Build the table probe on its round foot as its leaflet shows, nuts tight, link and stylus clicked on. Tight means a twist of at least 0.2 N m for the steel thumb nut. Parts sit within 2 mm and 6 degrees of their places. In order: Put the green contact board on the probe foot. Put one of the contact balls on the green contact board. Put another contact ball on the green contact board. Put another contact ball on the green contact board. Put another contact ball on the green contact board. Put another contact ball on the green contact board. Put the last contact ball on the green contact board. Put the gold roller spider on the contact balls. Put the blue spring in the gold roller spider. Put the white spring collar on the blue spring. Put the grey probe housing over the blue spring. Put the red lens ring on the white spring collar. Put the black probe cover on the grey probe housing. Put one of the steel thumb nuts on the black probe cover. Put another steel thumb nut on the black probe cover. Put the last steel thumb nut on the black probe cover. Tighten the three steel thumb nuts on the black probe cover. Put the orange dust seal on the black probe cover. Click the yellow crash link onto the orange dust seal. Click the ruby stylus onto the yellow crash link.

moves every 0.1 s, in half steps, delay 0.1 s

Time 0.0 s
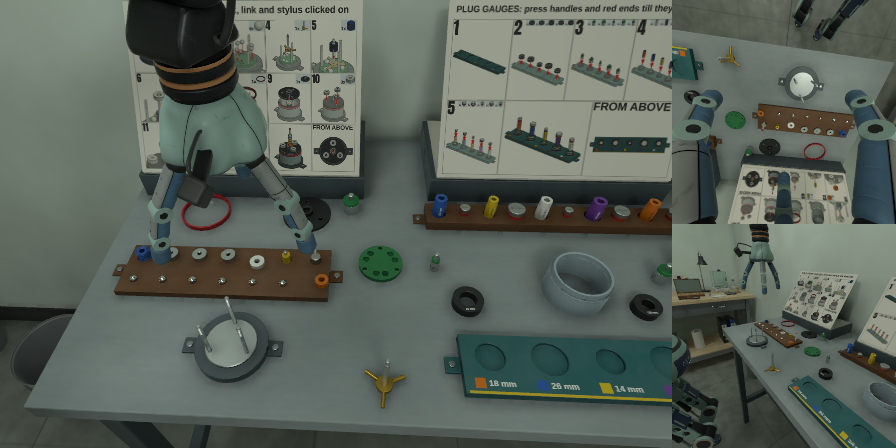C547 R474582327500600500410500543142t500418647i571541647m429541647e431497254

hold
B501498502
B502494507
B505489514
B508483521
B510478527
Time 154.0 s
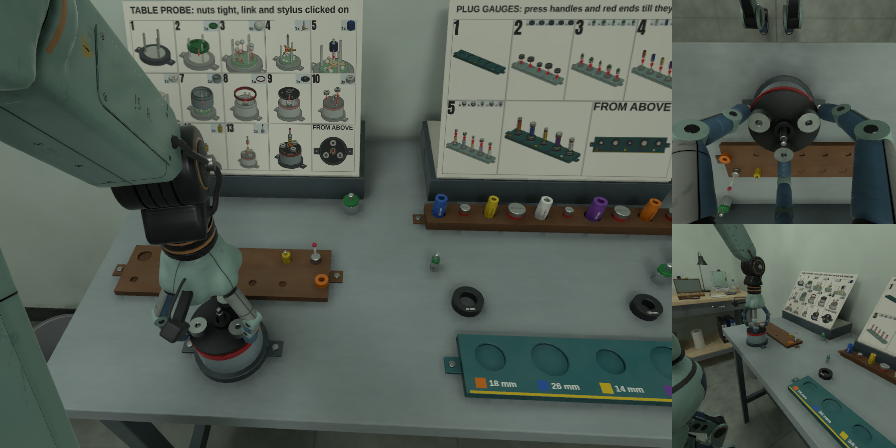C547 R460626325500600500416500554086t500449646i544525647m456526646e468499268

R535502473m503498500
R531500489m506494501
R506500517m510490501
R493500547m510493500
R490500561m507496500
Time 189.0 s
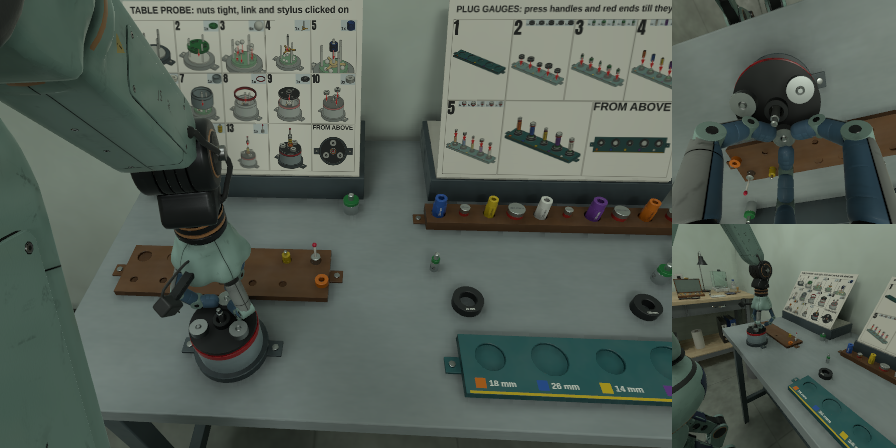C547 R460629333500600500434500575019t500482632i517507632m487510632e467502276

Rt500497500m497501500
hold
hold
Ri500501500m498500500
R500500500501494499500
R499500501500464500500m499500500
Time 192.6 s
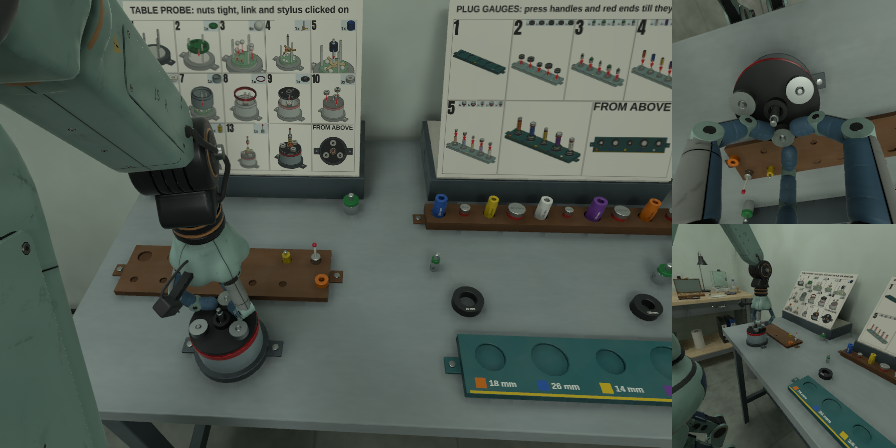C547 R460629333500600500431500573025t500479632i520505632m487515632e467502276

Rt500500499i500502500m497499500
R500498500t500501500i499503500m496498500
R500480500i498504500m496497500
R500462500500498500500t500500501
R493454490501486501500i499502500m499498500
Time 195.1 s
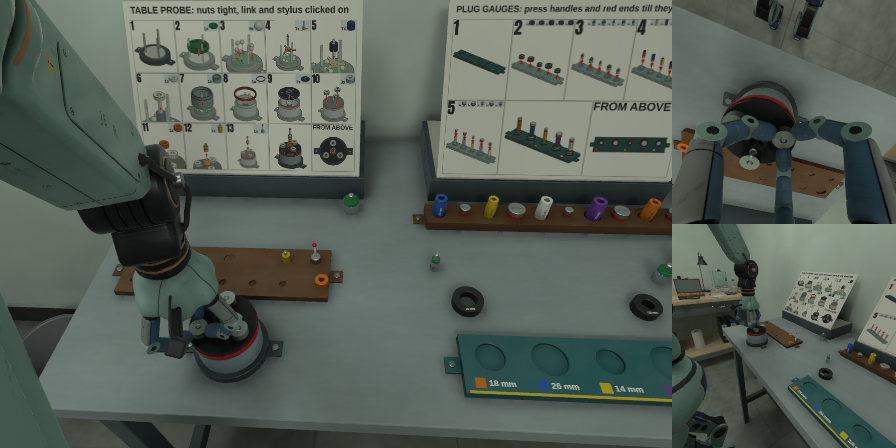C547 R453629321500600500402500522022t500482633i515509633m482510633e466499268

Rt500507494i489494491m514492491
Rt500513490i482490484m522488484
Rt500515490i480489482m523487482
Rt500515490i480489483
R500502500500506500500
R500502500500536500500
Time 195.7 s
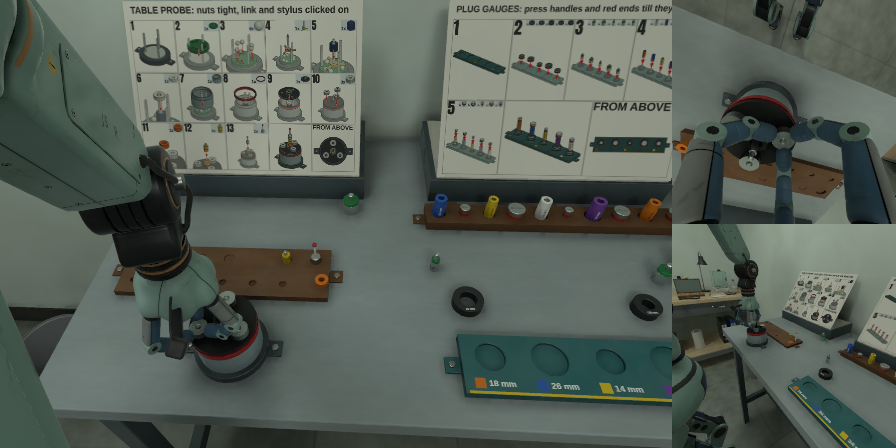C547 R453629321500600500403500522019t500483632i514508632m483510632e466499268

R500502500500568500500m522487483
R500502500500582500500
R500502500501582501500t500512493i482493488m515488488
R500502497501552501500t500504498i493498497m505495497
Rt500499500i500501500m498500500
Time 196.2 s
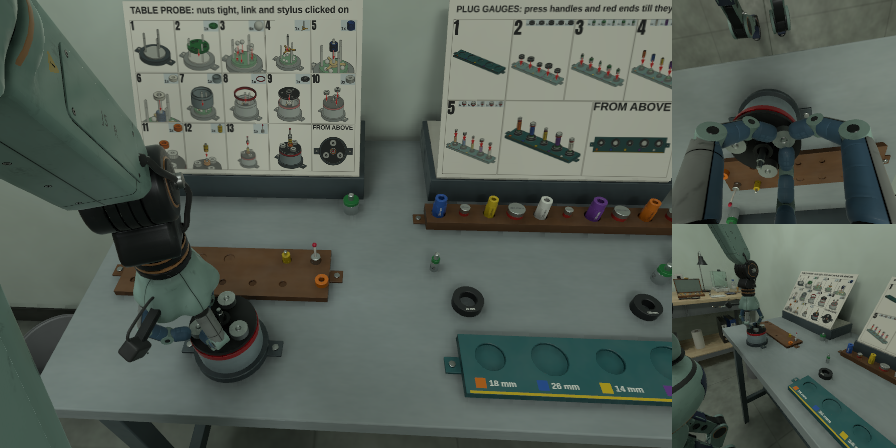C547 R453629322500600500429500571019t500483632i517505632m486511632e466499269

Rt500496500i502503500m496501500
hold
R500500500500502500500
R500500500500496500500
R500500500500466500500i501501500m500499500
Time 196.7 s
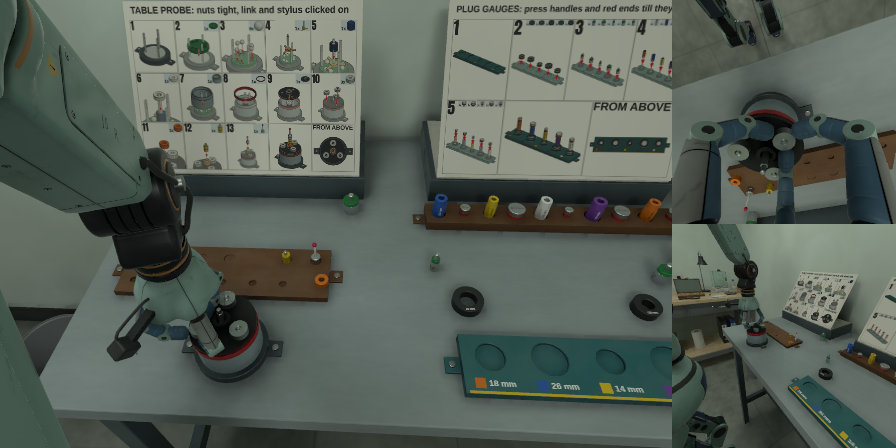C547 R453630321500600500435500576026t500479632i518507632m482513632e466499268

R500500500500432500500i501502500m499499500
R500498500500418500500
R500498500500420500500t500505501i495500501m503496501
R500500500500450500500i496499501
Ri496499500m504497500
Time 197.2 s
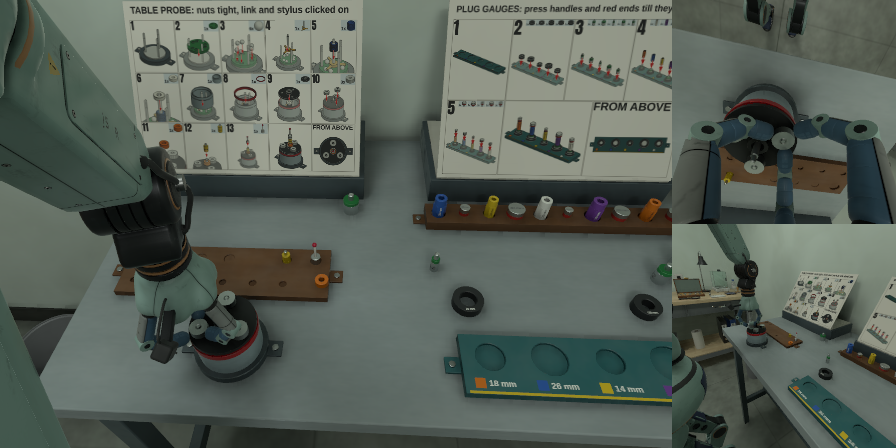C547 R453630321500600500405499530026t500479632i519509632m482511632e466499268

R501502501t500498500i495498500m500500499
Ri495498500
R501502501500500500500t500502499i496498498m506497497
R501502501t500509495i489494491m515491491
Rt500515491i482489483m522487484
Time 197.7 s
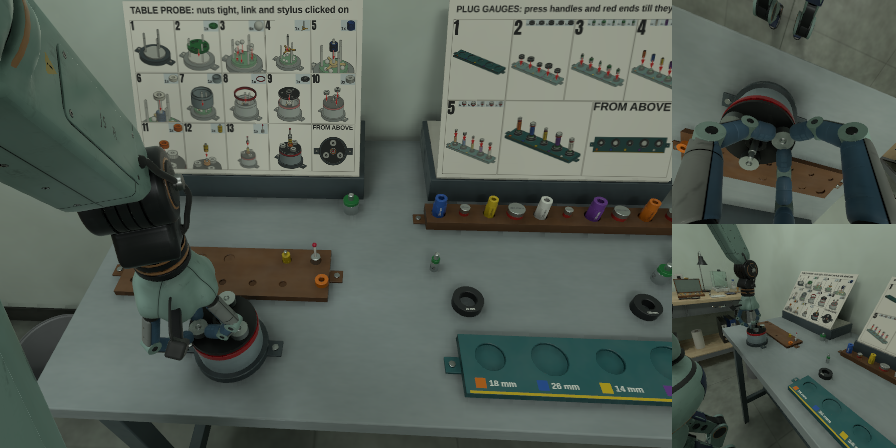C547 R453629321500600500402500522021t500482632i514508633m482510633e466499268

R500502500500506500500t500516489i479488481m523487481
R500502500500534500500m522487482
R500500500499562501500
R500500500499576501500i478489481
R500502500500574500500
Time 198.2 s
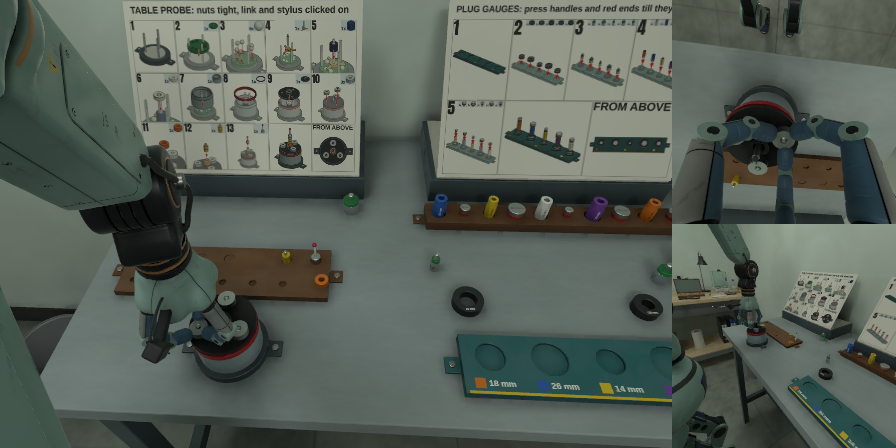C547 R453629321500600500414500551019t500483632i515507633m485511633e466499268

R501502499501546499500
R501502499500518500500i476492480m519482482
R501502499500504500500
hold
Ri475493480m517480482
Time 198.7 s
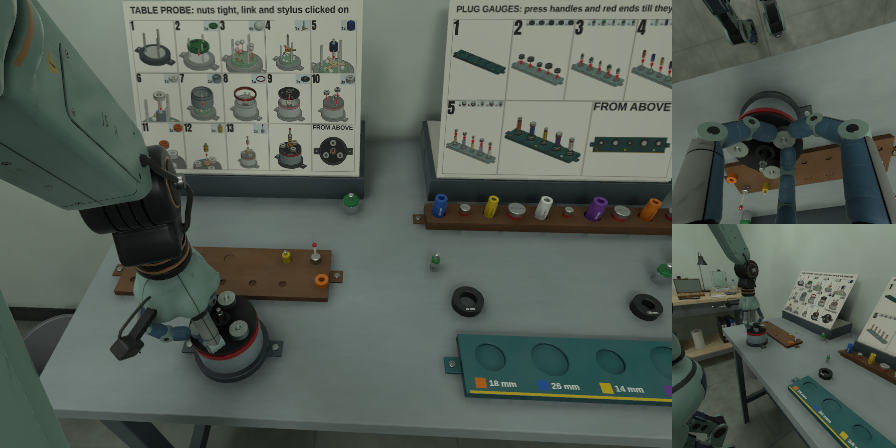C547 R453629321500600500431500573020t500483632i517504633m486513633e466499268

hold
Ri474494480
hold
Rm517479482
hold
Ri474495479m516478482
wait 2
R500500500500500500500i473496479m516477482
hold
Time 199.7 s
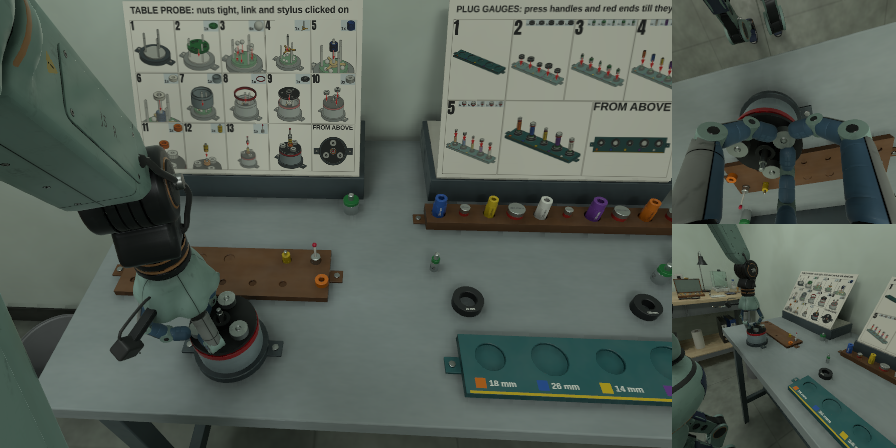C547 R453629321500600500431500573020t500483632i516505633m486513633e466499268

hold
Ri473497479m516476481
Rt500510494i483495488m513486489
Rt500502499i497499499m502497499
Rt500498500i502501500m499501500
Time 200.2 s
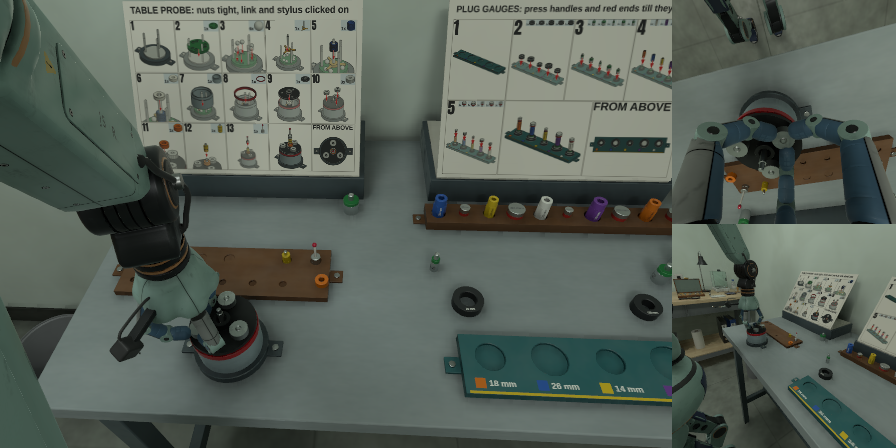C547 R453629321500600500431500572019t500483632i516505633m485512633e466499268

Rt500496500i503502500m497502500
Rt500495500i504503500m496502500
Ri503502500
Rt500499500i503503500m498500500
Ri501503500m499498500
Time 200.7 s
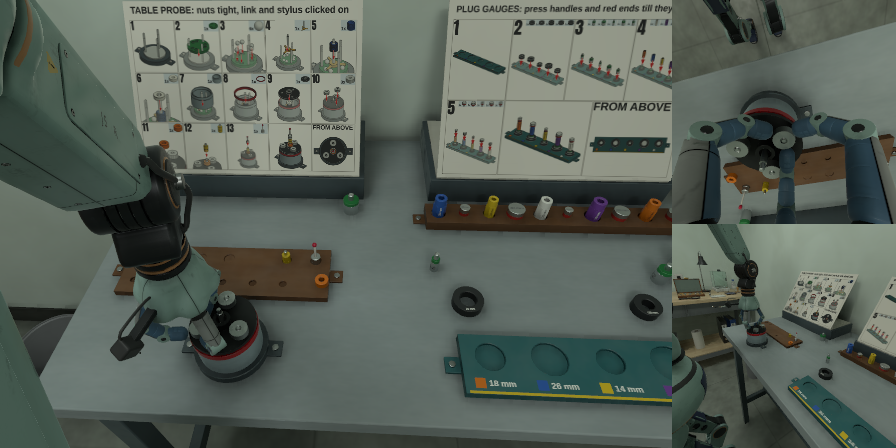C547 R453629321500600500431500573029t500478632i520507633m482515633e466499268

R500492500i500503500m499497500
R500476500
R506462500500496500500t500499500
R518458499500482500500m500499499
R530462499500468500500
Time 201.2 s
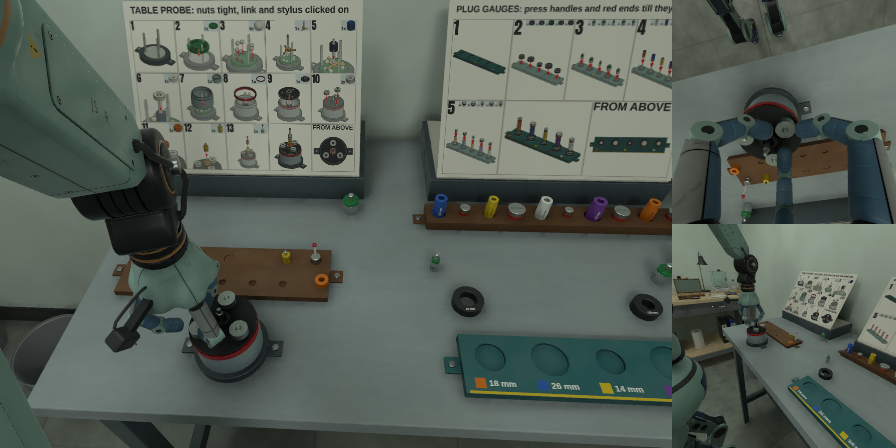C547 R454623321500600500429500570029t500478632i520510633m480512633e467497264

R538474502500460500500i499501500
R544488502500456500500
R545500500499456499500
R538514502499462499500
R521538502499478499500
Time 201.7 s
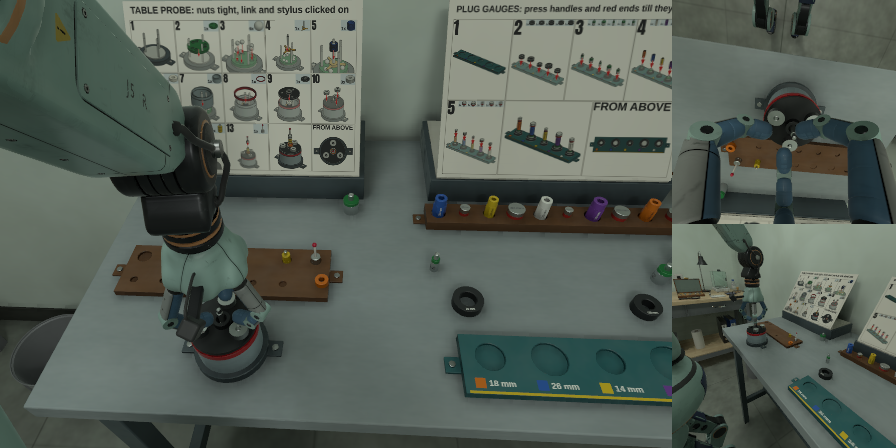C547 R465619321499600500408499539029t500477632i519511633m481511632e469496259

R506550500500492500500
R500544500
R500528500501500499500
R501512499
hold
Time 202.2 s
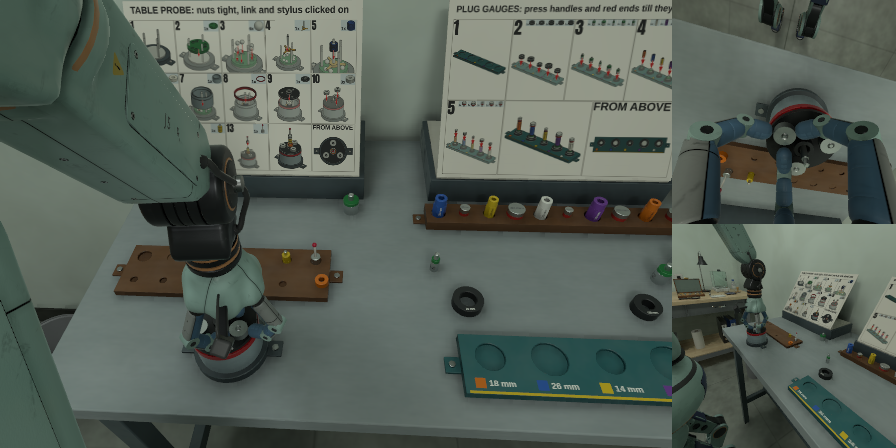C547 R467629322500600500405500532029t500477632i519511633m481511632e469498267

hold
hold
R499500496500488500500
R497500494500478500500t500505500i495497499m504498500
R499500496500484500500
Ri496497500m504498500
